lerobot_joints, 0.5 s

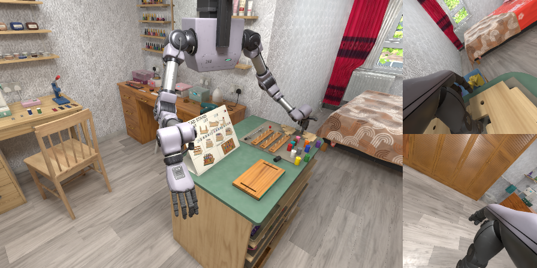R joints 21 22 82 23 -67 -3, 592 -425 960, 0 0 -100, 100 0 0, 96, tips 15 -12 123, 26 105 124, 5 106 125, -16 106 122, -40 102 103. L joints -11 38 60 4 -68 116, 211 698 779, -1 2 -100, 46 -89 -2, 40, tips 15 -9 125, 24 -85 126, 5 -43 74, -11 -40 66, -27 -37 59. Torso joints 734. Base. Camera 1063 -620 1510, -77 41 -49, 46 89 2
{"right_j1.pos": 21.4, "right_j2.pos": 21.7, "right_j3.pos": 82.0, "right_j4.pos": 22.7, "right_j5.pos": -67.0, "right_j6.pos": -3.2, "right_grip.pos": 100, "right_thumb_x.pos": 15.0, "right_thumb_y.pos": -12.0, "right_thumb_z.pos": 123.1, "right_index_x.pos": 25.9, "right_index_y.pos": 105.4, "right_index_z.pos": 124.4, "right_middle_x.pos": 5.0, "right_middle_y.pos": 106.2, "right_middle_z.pos": 125.3, "right_ring_x.pos": -16.1, "right_ring_y.pos": 106.2, "right_ring_z.pos": 121.7, "right_little_x.pos": -39.7, "right_little_y.pos": 102.0, "right_little_z.pos": 103.2, "left_j1.pos": -10.7, "left_j2.pos": 37.8, "left_j3.pos": 60.5, "left_j4.pos": 4.4, "left_j5.pos": -68.0, "left_j6.pos": 116.3, "left_grip.pos": 42, "left_thumb_x.pos": 14.6, "left_thumb_y.pos": -8.7, "left_thumb_z.pos": 124.5, "left_index_x.pos": 23.9, "left_index_y.pos": -84.9, "left_index_z.pos": 125.7, "left_middle_x.pos": 5.0, "left_middle_y.pos": -43.4, "left_middle_z.pos": 74.2, "left_ring_x.pos": -11.3, "left_ring_y.pos": -39.9, "left_ring_z.pos": 66.1, "left_little_x.pos": -27.0, "left_little_y.pos": -37.2, "left_little_z.pos": 59.2, "t1.pos": 734.2, "forward.pos": 0.0, "left.pos": 0.0, "turn_left.pos": 0.0}

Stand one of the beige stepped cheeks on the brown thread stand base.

{"right_j1.pos": 21.4, "right_j2.pos": 21.7, "right_j3.pos": 82.0, "right_j4.pos": 22.7, "right_j5.pos": -67.0, "right_j6.pos": -3.2, "right_grip.pos": 100, "right_thumb_x.pos": 15.0, "right_thumb_y.pos": -11.9, "right_thumb_z.pos": 123.1, "right_index_x.pos": 25.9, "right_index_y.pos": 105.4, "right_index_z.pos": 124.4, "right_middle_x.pos": 5.0, "right_middle_y.pos": 106.2, "right_middle_z.pos": 125.3, "right_ring_x.pos": -16.1, "right_ring_y.pos": 106.2, "right_ring_z.pos": 121.8, "right_little_x.pos": -39.7, "right_little_y.pos": 102.0, "right_little_z.pos": 103.2, "left_j1.pos": -8.3, "left_j2.pos": 35.9, "left_j3.pos": 56.0, "left_j4.pos": 1.9, "left_j5.pos": -65.8, "left_j6.pos": 115.8, "left_grip.pos": 41, "left_thumb_x.pos": 15.1, "left_thumb_y.pos": -11.1, "left_thumb_z.pos": 124.5, "left_index_x.pos": 24.0, "left_index_y.pos": -83.5, "left_index_z.pos": 125.7, "left_middle_x.pos": 5.0, "left_middle_y.pos": -43.5, "left_middle_z.pos": 74.3, "left_ring_x.pos": -11.5, "left_ring_y.pos": -39.9, "left_ring_z.pos": 66.2, "left_little_x.pos": -26.5, "left_little_y.pos": -37.3, "left_little_z.pos": 58.7, "t1.pos": 734.2, "forward.pos": -0.1, "left.pos": -0.1, "turn_left.pos": 0.0}
